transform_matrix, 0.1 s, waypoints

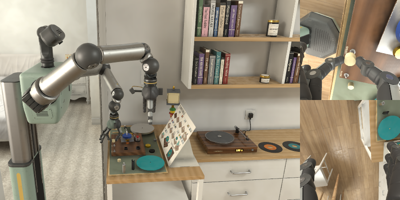R 571 -199 453, 0 0 -100, 0 100 0, 126, tips 0 -75 145, 23 74 147, 0 74 147, -23 74 147. L 353 280 90, -5 -1 -100, 97 23 -5, 18, tips 0 19 144, 23 -82 143, 0 -17 146, -23 -83 142. Base. Camera 519 -1476 954, 4 95 -32, 100 -3 2
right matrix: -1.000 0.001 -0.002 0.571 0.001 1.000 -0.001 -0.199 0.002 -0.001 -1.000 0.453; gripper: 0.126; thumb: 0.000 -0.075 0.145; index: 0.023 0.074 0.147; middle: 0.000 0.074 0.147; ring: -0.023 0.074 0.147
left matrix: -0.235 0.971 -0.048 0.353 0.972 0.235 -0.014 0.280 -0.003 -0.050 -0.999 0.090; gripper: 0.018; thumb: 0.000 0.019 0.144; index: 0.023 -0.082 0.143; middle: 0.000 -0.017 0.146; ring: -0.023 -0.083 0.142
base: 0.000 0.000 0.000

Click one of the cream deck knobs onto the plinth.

right matrix: -1.000 0.001 -0.001 0.571 0.001 1.000 -0.001 -0.199 0.001 -0.001 -1.000 0.453
left matrix: -0.237 0.970 -0.048 0.355 0.972 0.236 -0.017 0.280 -0.005 -0.051 -0.999 0.089; gripper: 0.003; thumb: 0.000 0.014 0.143; middle: 0.000 -0.010 0.144
